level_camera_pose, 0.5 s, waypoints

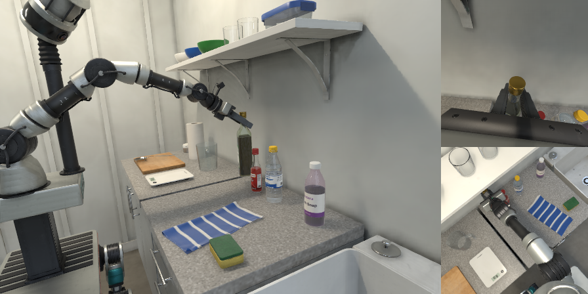R 111 165 1153, 76 57 33, 40 0 -92, 27. Camera 438, -1 22 98, 100 7 0
R528541538576557533540500408027

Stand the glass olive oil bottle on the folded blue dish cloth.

R505538492579558522528500404012
